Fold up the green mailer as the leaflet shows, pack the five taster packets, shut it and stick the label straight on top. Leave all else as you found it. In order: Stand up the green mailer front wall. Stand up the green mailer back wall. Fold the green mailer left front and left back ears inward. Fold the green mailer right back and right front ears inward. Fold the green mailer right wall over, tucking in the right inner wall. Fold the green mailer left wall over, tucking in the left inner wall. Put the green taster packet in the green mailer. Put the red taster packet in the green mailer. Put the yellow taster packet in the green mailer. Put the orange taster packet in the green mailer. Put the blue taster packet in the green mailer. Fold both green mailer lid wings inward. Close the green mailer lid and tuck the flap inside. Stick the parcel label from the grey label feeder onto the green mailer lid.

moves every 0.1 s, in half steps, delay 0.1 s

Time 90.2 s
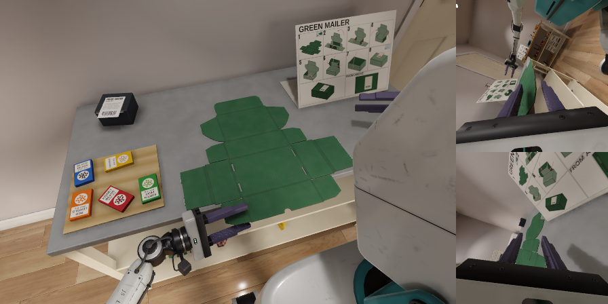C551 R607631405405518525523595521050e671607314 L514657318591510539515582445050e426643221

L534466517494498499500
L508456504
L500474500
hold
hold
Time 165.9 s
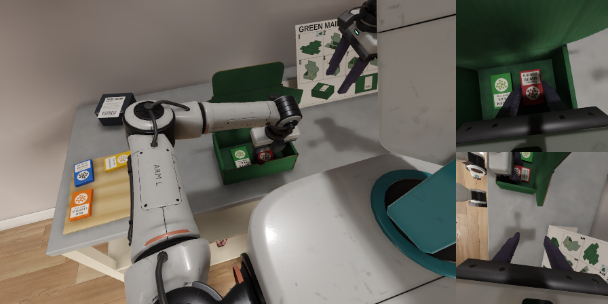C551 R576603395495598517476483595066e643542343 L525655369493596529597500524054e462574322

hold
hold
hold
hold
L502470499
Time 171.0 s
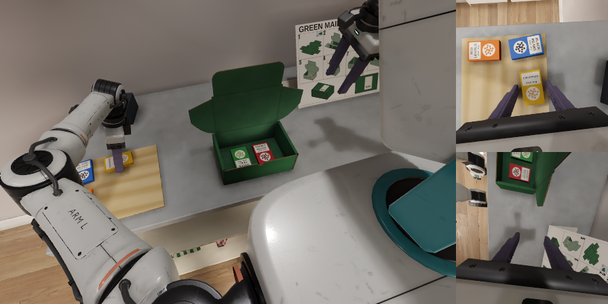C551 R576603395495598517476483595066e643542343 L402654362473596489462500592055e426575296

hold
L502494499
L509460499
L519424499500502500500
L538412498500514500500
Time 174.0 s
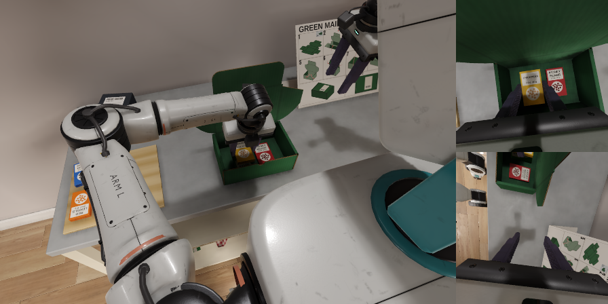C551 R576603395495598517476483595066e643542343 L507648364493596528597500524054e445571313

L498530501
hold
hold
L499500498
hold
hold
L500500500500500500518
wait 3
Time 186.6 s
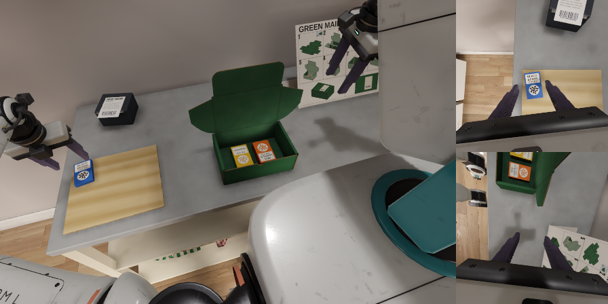C551 R576603395495598517476483595066e643542343 L376638351488596526590500543072e412571264

L502526499
L502552499500502500500
L502556499
L501546502
L501540502
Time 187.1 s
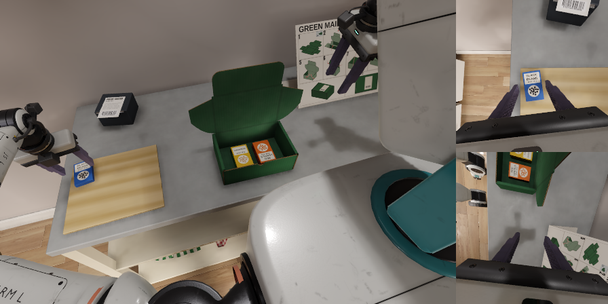C551 R576603395495598517476483595066e643542343 L377648351488596526591500542072e412575264

L503534500
L500518500
hold
L500500500
hold
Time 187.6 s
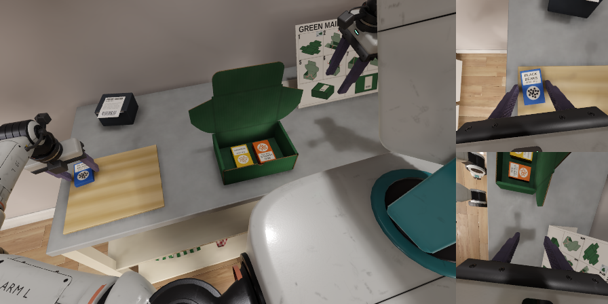C551 R576603395495598517476483595066e643542343 L377654351488596526591500542072e412576265

L500500500500500500478
hold
hold
hold
hold
hold
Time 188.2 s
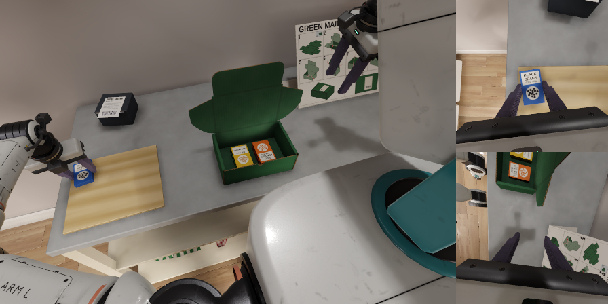C551 R576603395495598517476483595066e643542343 L377654351488596526591500542054e412576265

L503492500
L508458501
Re500502500 L521420502e497468485
L547412500500502500500
L574424501500504500500
L604450504499506498500
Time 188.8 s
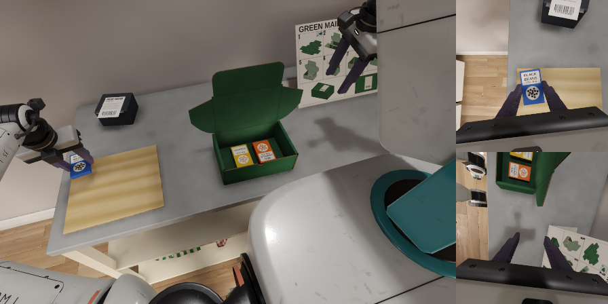C551 R576603395495598517476483595066e643543343 L385638352487595527591500541054e411570260

L627474505499508498500
L634488504499508498500
L637490505499508498500
L637490505499508498500e505486528
L638488507499508498500e508482539
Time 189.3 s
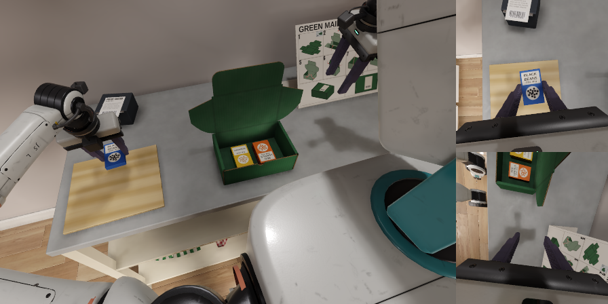C551 R576603395495598517476483595066e643543343 L419631353489595528594501535054e412568262

L638488504499508498500e512486551
L638490504499508498500e516486560
L637490505499508498500e522486568
L636488508500508497500e529484575
L635490509500508497500e540480582
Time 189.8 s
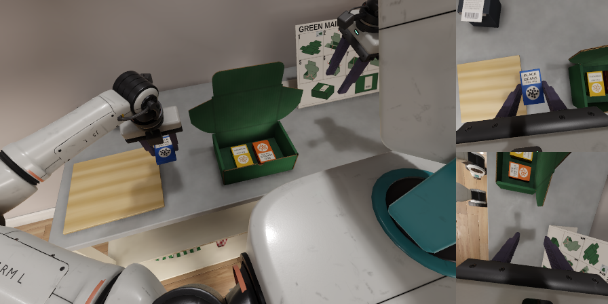C551 R576604395495599517476483596066e643543343 L457628354491596528596501528054e417564279

L634492514499506498500
L634496522500504500500
L631502528
L624516532
L608534530e580504573
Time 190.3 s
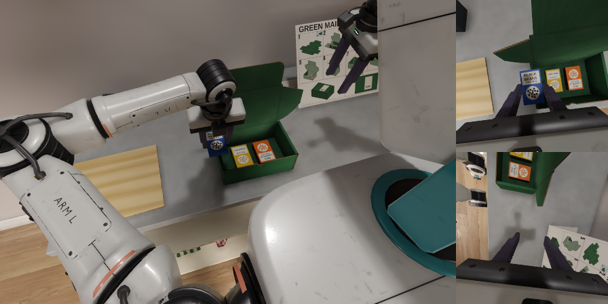C551 R576603395495598517476483595066e643542343 L494627360492596528597501524054e437561306

L568566522
L528590515
L505584506
L497562502
L498532501
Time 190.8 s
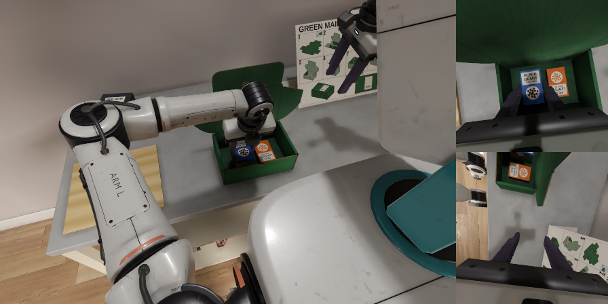C551 R576603395495598517476483595066e643543343 L507646364493596528597500524054e445569313

L498512501
hold
hold
hold
hold
R460496496500500493500 L500498500500500500512
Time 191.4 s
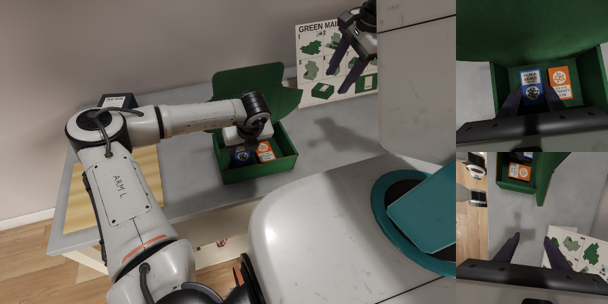C551 R576603395495598517476483595066e643543343 L506649365493596529597500524054e445570313

R419490494498502487500
R401488493498502484500 L497500500
R403488491499502486500e386470523
R407488491499502486500e383476515
R414488493501502487500e390486508 L502492499
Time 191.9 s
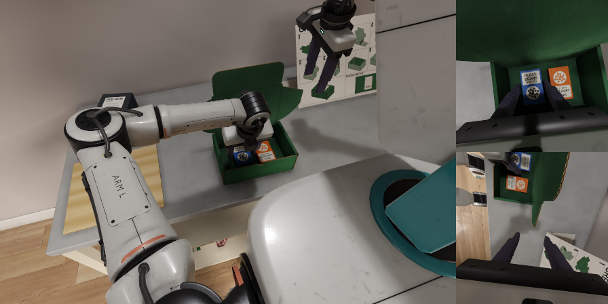C551 R555601393508599515476487596066e613535351 L506649364493596529597500524066e445570313

R445494495500502493500 L499452496
R482498498 L499406491500504500500
L489388488495520504500
L473394487493534507500
L456412487491546509500
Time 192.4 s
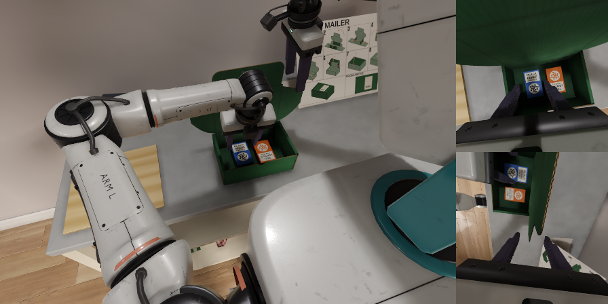C551 R545599392513598515476489596066e604535351 L504629363494596528599502514066e441559309

L449428487489556513500
L447436489488560514500
L449440490489560513500
L449444495489560513500e484476474
L451448501488560514500
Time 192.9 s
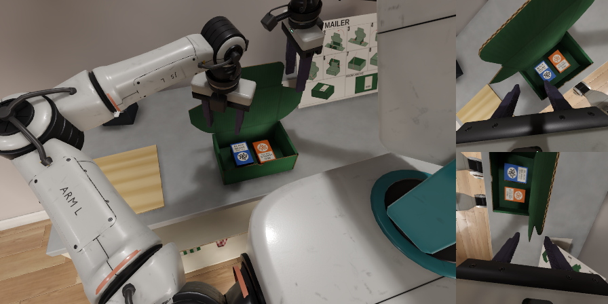C551 R545599393513598515476489596066e605535351 L491609359497598521591512461066e433553299

L458460513486560515500
L463472527486560518500
L470480541485558521500
L477488551485556521500
L481492558485556521500
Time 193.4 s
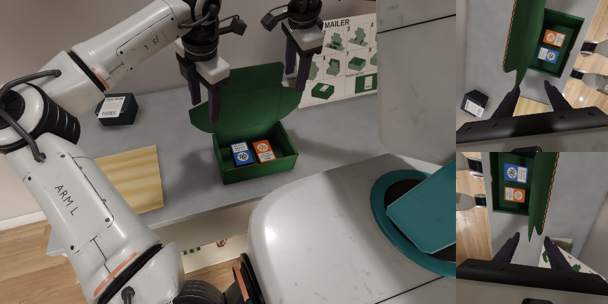C551 R545599393513598515476488596066e605535351 L480600366491599511554514417066e440550305

L481496556487552519500
L489498535492534513500
hold
L500500503
L498500501
